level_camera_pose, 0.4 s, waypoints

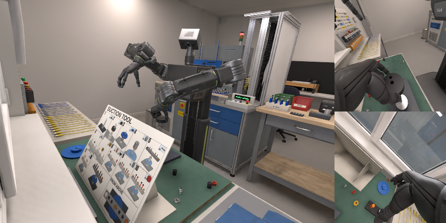R -176 123 874, 0 100 0, -74 0 -67, 81, tips 13 -10 103, 18 89 104, 3 89 105, -11 90 102, -24 88 86. L -6 270 826, 27 91 33, 81 -2 -59, 33, tips 12 -9 104, 12 -71 105, 5 -38 53, -9 -36 47, -18 -35 43. Base. Camera 1273, 2 27 96, 100 -8 0
R456531468500600500426500433081t500500500i500500500m500500500r500500500l500500500 L498567456527591533581498441033t500500500i500500500m500500500r500500500l500500500 B500500500

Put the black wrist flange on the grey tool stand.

L498569457527591532580497440018t503471494i504530493
